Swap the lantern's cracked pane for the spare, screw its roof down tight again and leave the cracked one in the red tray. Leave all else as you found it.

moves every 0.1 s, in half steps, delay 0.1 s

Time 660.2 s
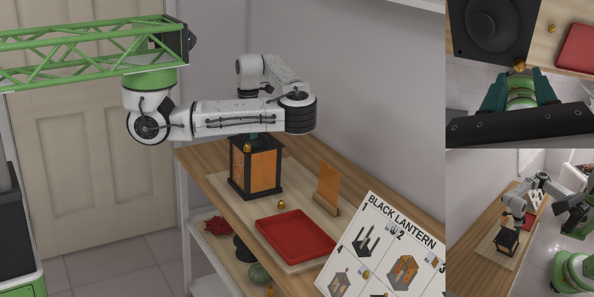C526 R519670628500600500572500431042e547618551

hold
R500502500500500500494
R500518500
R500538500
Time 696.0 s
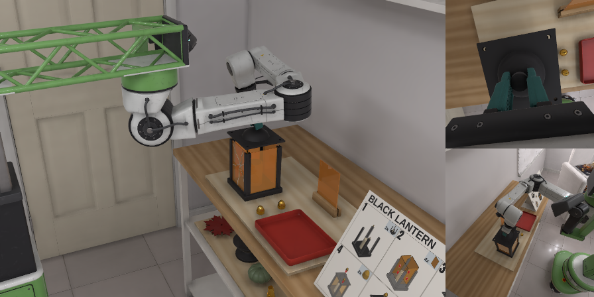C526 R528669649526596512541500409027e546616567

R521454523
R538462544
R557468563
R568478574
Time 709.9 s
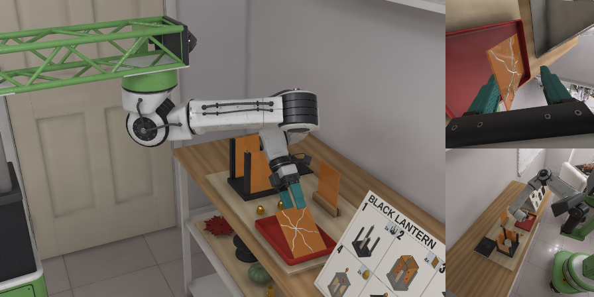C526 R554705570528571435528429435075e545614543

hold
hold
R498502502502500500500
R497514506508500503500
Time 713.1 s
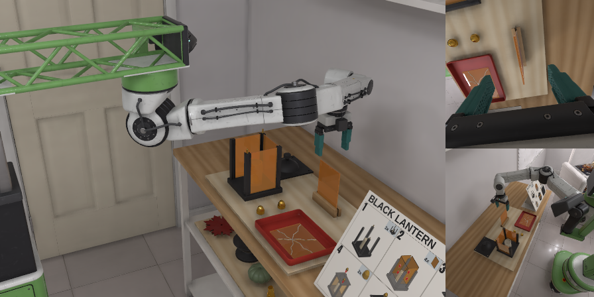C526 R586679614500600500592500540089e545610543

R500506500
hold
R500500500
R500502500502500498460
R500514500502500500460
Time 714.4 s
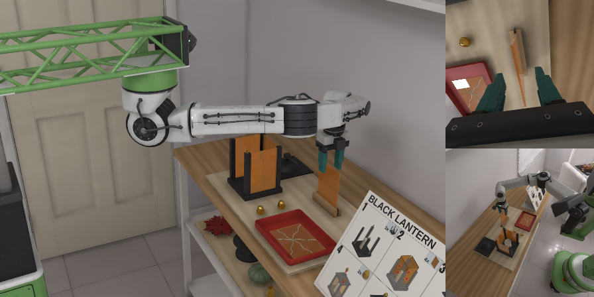C526 R586695615500600500592500540049e546620545

hold
hold
hold
hold
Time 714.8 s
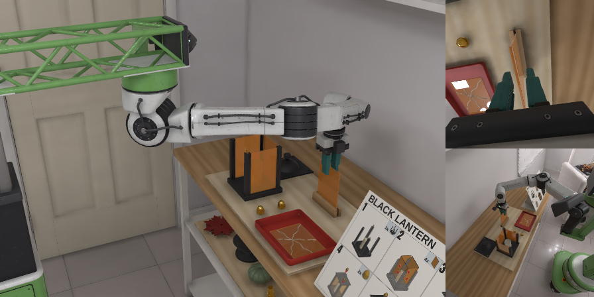C526 R586697615500600500592500540024e546621545

hold
R500498500500500500476
hold
hold
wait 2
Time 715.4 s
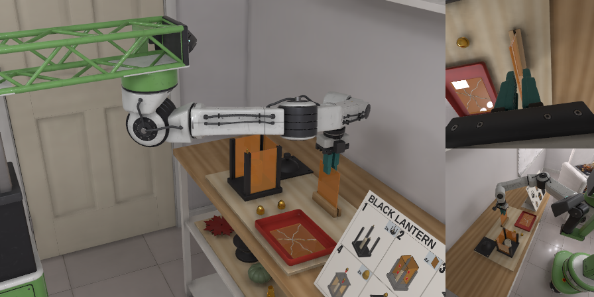C526 R586697615500600500592500540004e546621545

hold
R498488498
R498466498
R500434500502500498500
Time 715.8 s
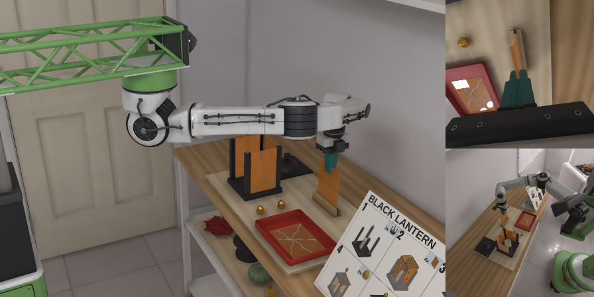C526 R586695615500600500592500540003e546620545

R500408502
R491396505505500491500
R476396515511500476500
R461400523516500466500
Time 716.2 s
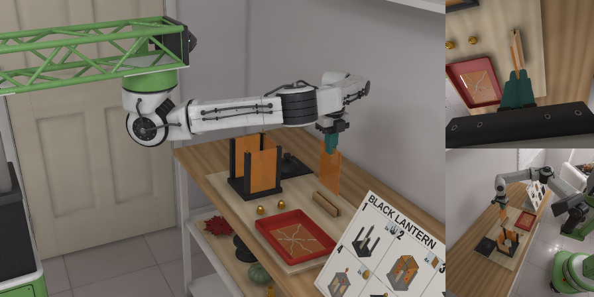C526 R585676616506600503591494540003e545610542

R447406529519500463500
R436414532520500471500
R426424534516500482500e483462478
R418432535509498493500e494482497
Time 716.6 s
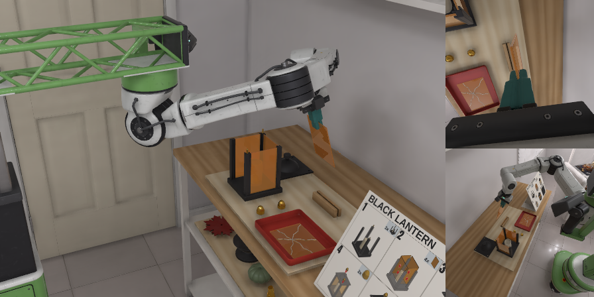C526 R571655623530594517586465537003e538593532

R410442536506498501500e502496512
R402452539505498507500e507504523
R398462539503500508500e506496531
R396474540500500512500e506488546
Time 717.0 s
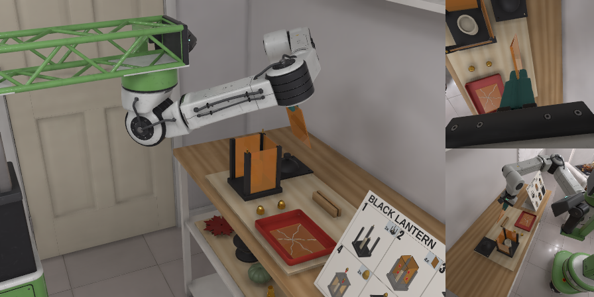C526 R553645630528594521587466536003e539592534

R390484540494498519500e514508563
R390492538485498526500e517514583
R388498535478500529500e510506595
R397502531475500525500
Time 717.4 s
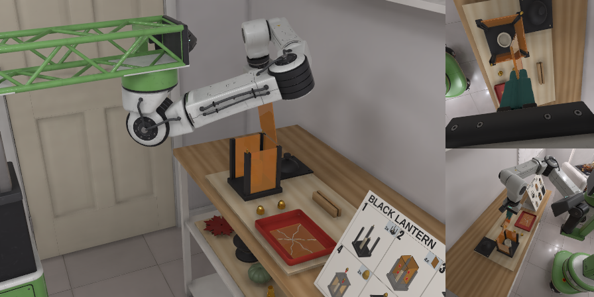C526 R530642638513598514590482539003e541593547

R415508527480500519500
R440516518487500512500
R469528508493500507500
R490528503
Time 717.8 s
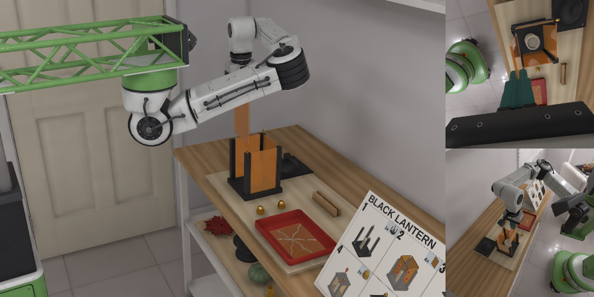C526 R513646643501600500592499540003e541593565

R498514500
hold
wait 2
R500500500
R500502498
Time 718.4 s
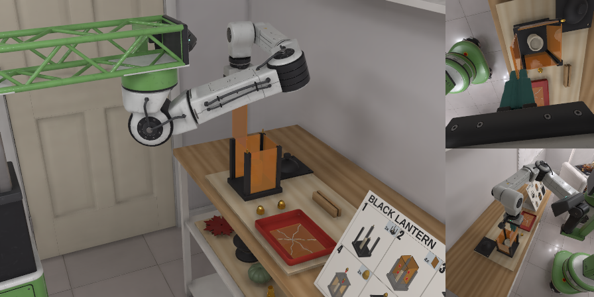C526 R513648643500600500592500540003e541595565

R498506498
R498508500
R500510500
R500510500
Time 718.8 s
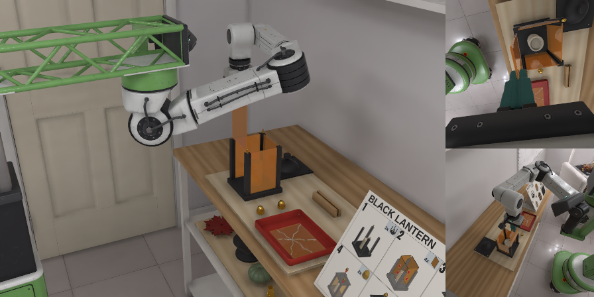C526 R513650643500600500592500540003e542596565

R500510500
R500510500
R500510498
R500510498
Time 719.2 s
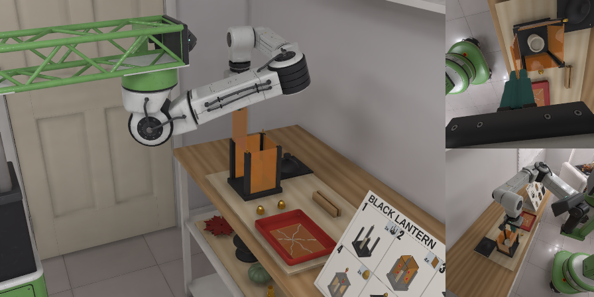C526 R513652643500600500592500540003e542596565

R500506500
hold
hold
hold
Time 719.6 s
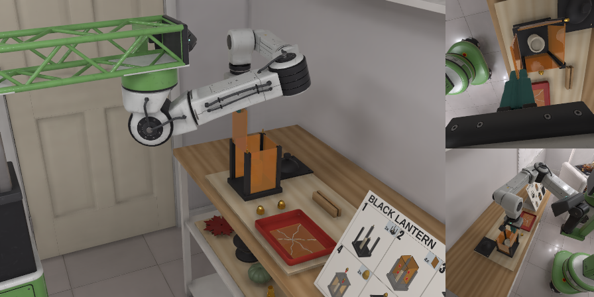C526 R513654643500600500592500540003e542597565

R498518500
R498542500
R500564500
R500576500
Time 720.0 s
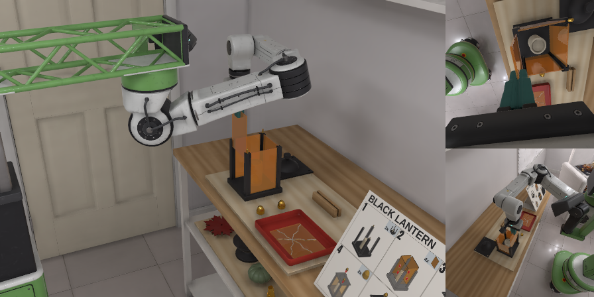C526 R513660643500600500592499540003e543600566

R500584498
R500584498
R500582500
R500576500
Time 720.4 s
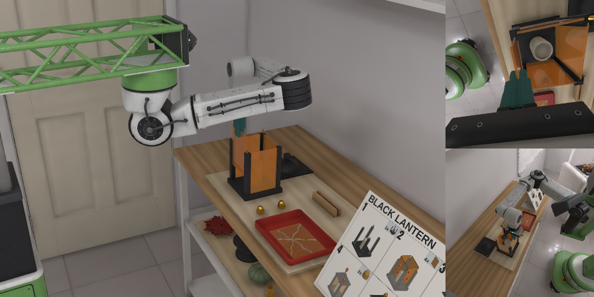C526 R513678643500600500592500540003e545609567

R500558500
R500540500
R500526500
R500518500
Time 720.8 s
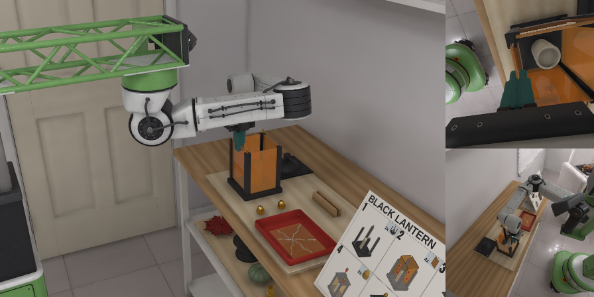C526 R513690643500600500592500540003e546617568

R500510500
hold
hold
R500498500
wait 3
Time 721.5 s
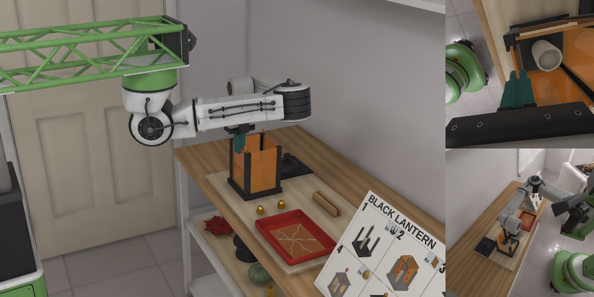C526 R513692643500600500592500540003e546618568

R500500500500500500540
R500500500500500500540
R500500500500500500540
R500500500500500500540
R500498500500500500534
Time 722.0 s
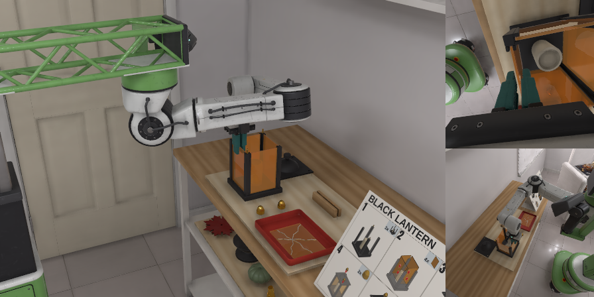C526 R513692643500600500592500540017e546618568

hold
hold
R498500498
R498498498
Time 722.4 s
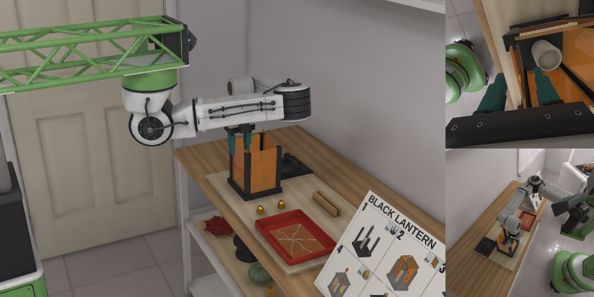C526 R513692643500600500592500540046e546618569

R500482500
R500458500
R502430502504504498500
R505408505507510495500
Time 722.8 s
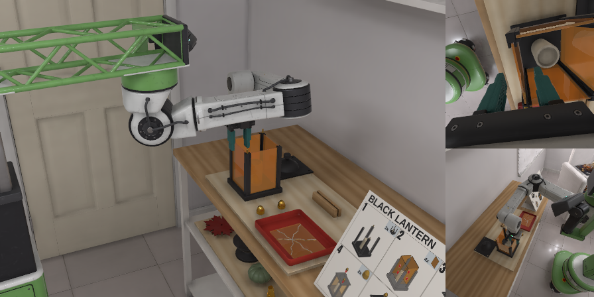C526 R513683643501600501592499539046e545613567

R521406520515520490500
R540418541526532485500
R560444559534544484500
R572470571537550487500
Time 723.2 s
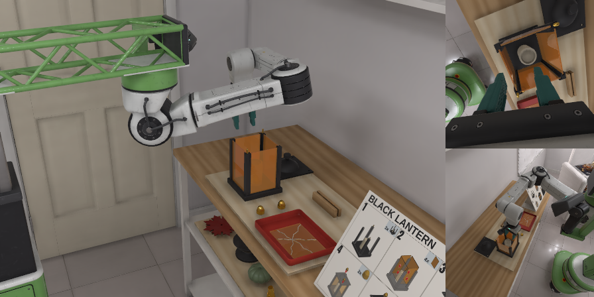C526 R521666651512598517598485516046e544602564

R581492578534558496500
R583504580529564504500
R580522576526568511500
R574542573522570515500
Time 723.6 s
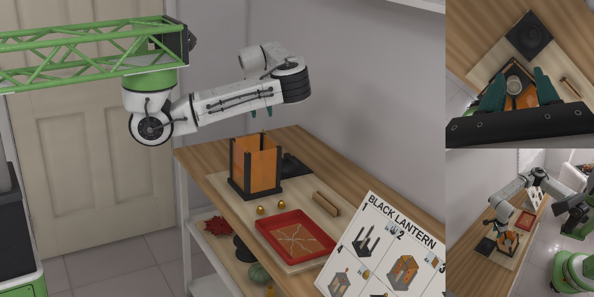C526 R538667667522593529594488468046e544606570

R564566562516568516500
R555586549512568517500
R543598537504564516500
R538604529496560513500
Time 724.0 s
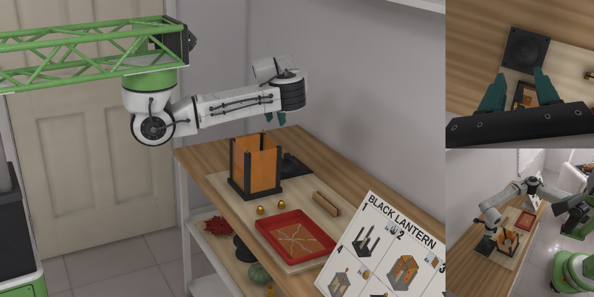C526 R551683679524594525568503426046e543618582

R534604526491552507500
R531598524492542503500
R522580517494526501500
R515558508496512499500
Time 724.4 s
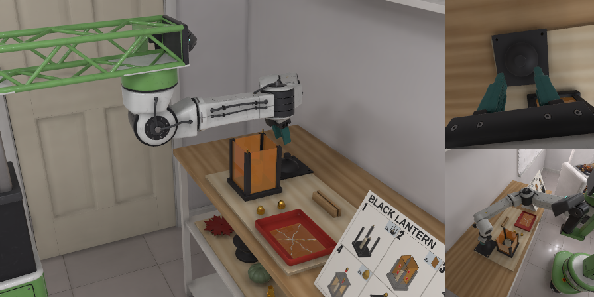C526 R557703684526596513542501409046e537629596

R506532503500504498500
hold
R500502500500500500500
hold
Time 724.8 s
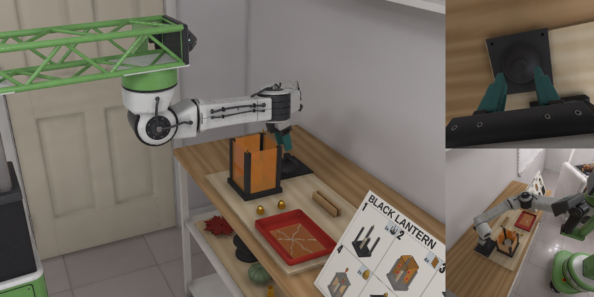C526 R558707684527596512540500408046e536631597

hold
R502518502500500500494
R508538503
R513548504
